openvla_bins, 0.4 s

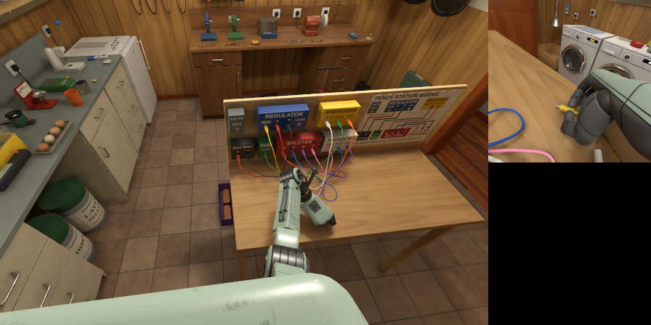R 338 231 921, 38 47 80, 50 62 -60, 0, tips 22 41 128, 25 67 130, 8 54 76, -14 52 67. Base. Head 83 48. Camera 847, 0 -67 -74

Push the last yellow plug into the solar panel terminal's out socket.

128 123 122 128 128 128 0 128 128 128 128 129 129 128 128 129 128 128 129 128 128 128 128 128
